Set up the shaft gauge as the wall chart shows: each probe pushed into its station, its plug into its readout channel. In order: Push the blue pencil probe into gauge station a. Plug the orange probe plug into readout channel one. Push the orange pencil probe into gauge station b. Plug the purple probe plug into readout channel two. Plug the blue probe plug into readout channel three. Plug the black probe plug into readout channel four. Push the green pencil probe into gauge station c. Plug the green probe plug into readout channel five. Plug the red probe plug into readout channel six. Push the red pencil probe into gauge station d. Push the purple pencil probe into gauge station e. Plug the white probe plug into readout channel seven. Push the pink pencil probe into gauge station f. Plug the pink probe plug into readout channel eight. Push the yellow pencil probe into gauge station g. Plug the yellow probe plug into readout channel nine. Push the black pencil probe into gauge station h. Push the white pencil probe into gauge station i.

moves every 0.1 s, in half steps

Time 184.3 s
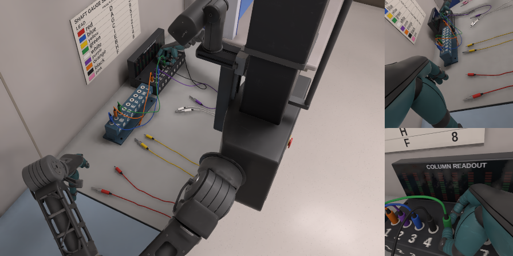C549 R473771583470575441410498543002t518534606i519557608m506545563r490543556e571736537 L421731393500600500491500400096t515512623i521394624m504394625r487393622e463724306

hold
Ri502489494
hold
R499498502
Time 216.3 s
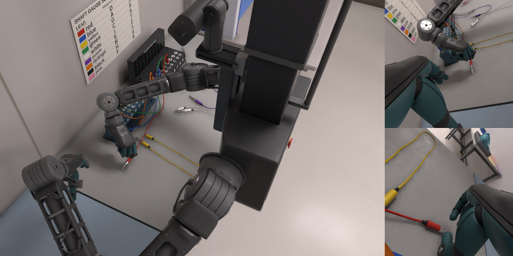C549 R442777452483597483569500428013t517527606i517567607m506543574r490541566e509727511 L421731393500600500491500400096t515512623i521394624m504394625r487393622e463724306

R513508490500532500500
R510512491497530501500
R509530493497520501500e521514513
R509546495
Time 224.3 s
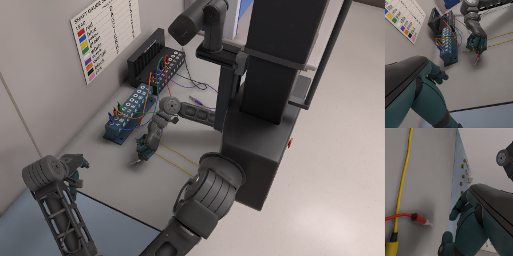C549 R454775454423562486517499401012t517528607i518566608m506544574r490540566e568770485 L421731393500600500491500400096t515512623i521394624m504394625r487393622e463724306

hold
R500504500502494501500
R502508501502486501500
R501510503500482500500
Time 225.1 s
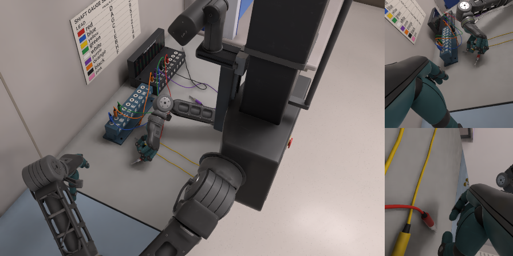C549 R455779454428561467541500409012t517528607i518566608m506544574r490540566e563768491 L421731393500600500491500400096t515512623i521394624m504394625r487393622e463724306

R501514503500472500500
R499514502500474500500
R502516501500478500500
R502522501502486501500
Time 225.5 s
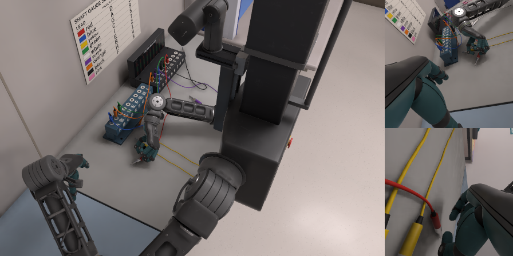C549 R455782454435561455557500418012t517528607i518566608m506544574r490540566e557766495 L421731393500600500491500400096t515512623i521394624m504394625r487393622e463724306

R503530499
R501530498501498498500
R500524500e502504490
R499512502
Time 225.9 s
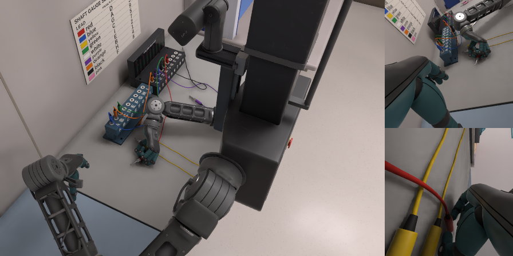C549 R455788453436562454559500419012t517528607i518566608m506544574r490540566e557766494 L421731393500600500491500400096t515512623i521394624m504394625r487393622e463724306

Ri499500500
Rt501500500
Rt501505500i500495500
hold
Ri501495500
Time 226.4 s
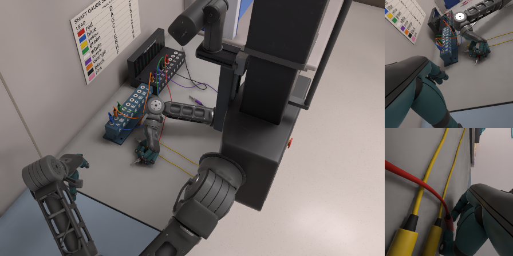C549 R455788453436562454559500419006t517532607i518563608m506544574r490540566e557767494 L421731393500600500491500400096t515512623i521394624m504394625r487393622e463724306

Ri501495500
Ri501495500
R500504500t500502500i500495500
Rt500503500i500495500
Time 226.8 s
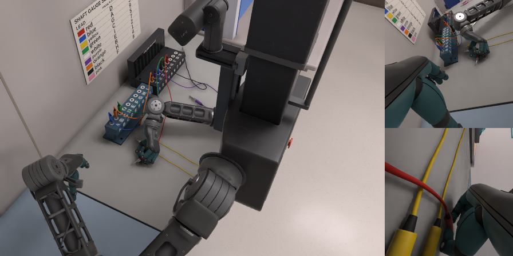C549 R456788453436562454559500419003t517533607i518559608m506544574r490540566e557767494 L421731393500600500491500400096t515512623i521394624m504394625r487393622e463724306

Rt500499500i500499500
Rt501504497i501495497m500500499r500500499
Rt502509494i502490494m500500497r500500497
Rt502513493i503487493
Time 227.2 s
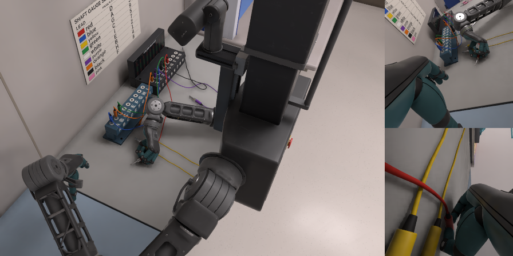C549 R455788453436562454559500419001t517534606i519558607m506544572r490540564e557767494 L421731393500600500491500400096t515512623i521394624m504394625r487393622e463724306

Rm500500497r500500497
R501498503t501513494i501487493m500500497r500500497
R501488503i499487493m500500497
R500472504503502499500t502512494m500500497r500501497
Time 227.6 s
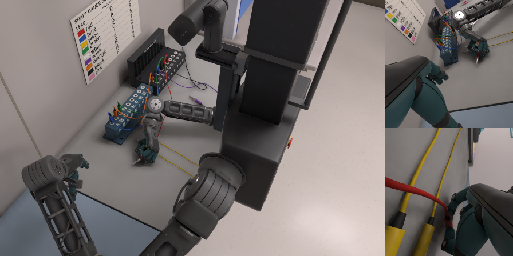C549 R455785453436562454558500419000t516535606i521558608m506544568r490540561e556767494 L421731393500600500491500400096t515512623i521394624m504394625r487393622e463724306

R497450503502504501500t504510495i497489493m500500497r500501497
R495444502503510497500t504507497i501492495m500500497
R496452505506522490500t502506497i501494496m500500497r500501497
R500460506509530484500m500500497
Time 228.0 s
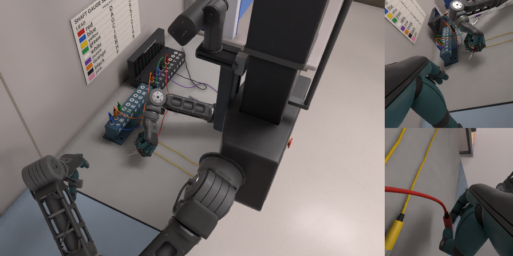C549 R454775454435567465548500412001t518534607i519557608m506544564r490542557e555766495 L421731393500600500491500400096t515512623i521394624m504394625r487393622e463724306

R503462508509532484500m500501498
R501462507507534483500r500502499
R499462508506534481500e490500492
R499462508506532481500e484500491
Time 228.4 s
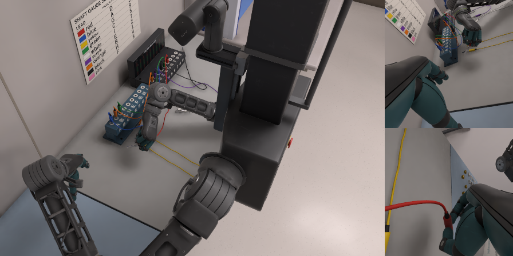C549 R455768456438576482528500404002t518534606i519557608m506545563r490543555e554766495 L421731393500600500491500400096t515512623i521394624m504394625r487393622e463724306

R501464509505532483500
R500464511503534482500
R499464513502534479500e476488516
R499466513501532481500e474484528
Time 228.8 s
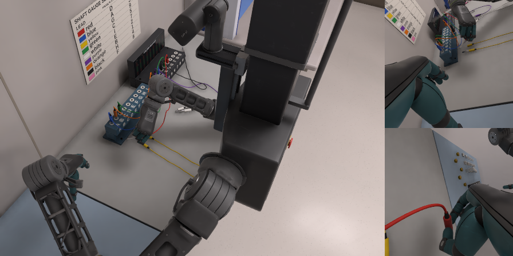C549 R455760459447585498503500400002t518534606i519557608m506545563r490544555e550765496 L421731393500600500491500400096t515512623i521394624m504394625r487393622e463724306

R500466517499532480500e474486516
R500468517497532480500e473490504
R499470519497534481500e474484517
R500470522497534481500e476480529
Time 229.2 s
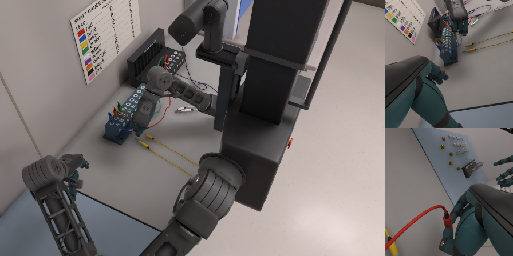C549 R456752464463593510475500403002t518534606i519557608m506545563r490544555e544762499 L421731393500600500491500400096t515512623i521394624m504394625r487393622e463724306

R500470526495532481500
R499472525492532482500
R499476523492532482500e482484519
R500476528492532482500e487478533
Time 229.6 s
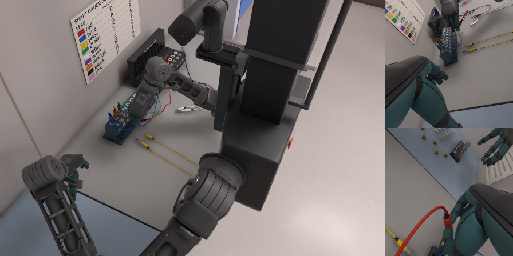C549 R456747470480597511453500412002t518534606i519557608m506545563r490544555e539758503 L421731393500600500491500400096t515512623i521394624m504394625r487393622e463724306

R502478533491534484500e493474540
R500480532489534485500e496476537
R501480530487532484500e500476539
R500482532486532486500e501478535
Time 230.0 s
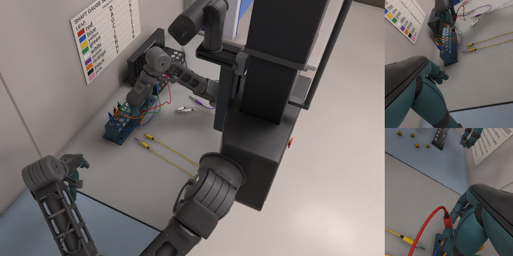C549 R457742477494600506432500427002t518534606i519557608m506545563r490544555e538752512 L421731393500600500491500400096t515512623i521394624m504394625r487393622e463724306

R499482536486532486500e502484527
R499484536485532488500e507480531
R497486535485534490500e510484528
R498490538483534489500
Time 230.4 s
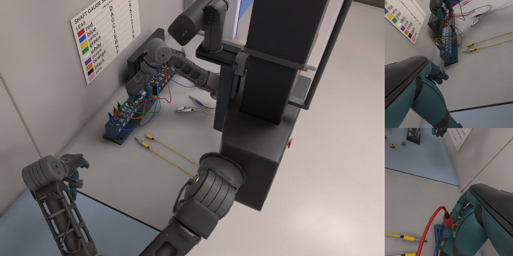C549 R457739483502600496417500443002t518534606i519557608m506545563r490544555e540749518 L421731393500600500491500400096t515512623i521394624m504394625r487393622e463724306

R495490539483532489500
R493494538484532491500
R493496538483532493500
R493498538481532493500
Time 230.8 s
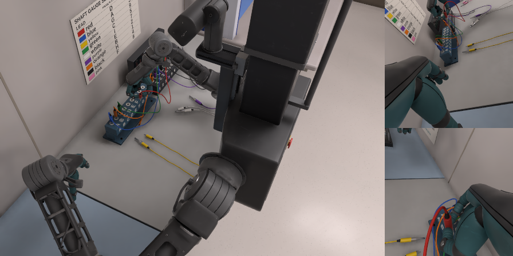C549 R456737492507598480405500468002t518534606i519557608m506545563r490544555e541749518 L421731393500600500491500400096t515512623i521394624m504394625r487393622e463724306

R491500539481532494500
R485502537482534497500
R484502535482534497500
R480502533481532499500
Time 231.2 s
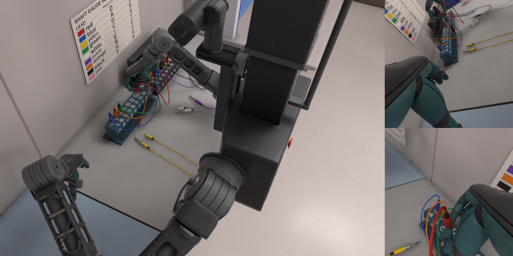C549 R453737500502593464400500493002t518534606i519557608m506545563r490544555e543751517 L421731393500600500491500400096t515512623i521394624m504394625r487393622e463724306

R476502529480532501500t500506497
R473504524480532501500
R471506519482532502500
R470506516481534503500
